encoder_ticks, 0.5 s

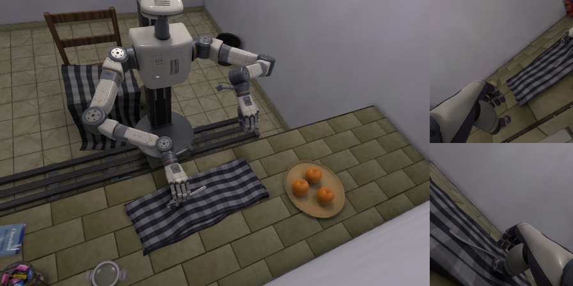R joints 77 32 -81 84 6 -52 70, 785 -148 35, 64 -10 -76, 76 12 63, 30, tips 15 24 124, 21 69 125, 4 69 125, -12 70 122, -27 71 109. L joints 92 49 -68 111 55 -83 57, 608 199 151, 26 0 -97, -97 0 -26, 30, tips 15 -24 124, 21 -70 125, 4 -70 126, -13 -70 122, -27 -72 109. Torso joints 537. Camera 1170 -318 1044, -48 33 -82, 40 91 13
2929,2417,1124,3002,2121,1453,2840,30,15,24,124,21,69,125,4,69,125,-12,70,122,-27,71,109,3092,2611,1270,3307,2670,1099,2694,30,15,-24,124,21,-70,125,4,-70,126,-13,-70,122,-27,-72,109,537

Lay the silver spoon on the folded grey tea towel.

2970,2454,1125,3093,2171,1391,2820,30,14,25,124,20,70,126,4,69,126,-12,70,122,-28,71,109,3092,2611,1269,3306,2670,1099,2694,31,15,-24,125,21,-70,126,4,-70,126,-13,-70,122,-27,-72,109,537
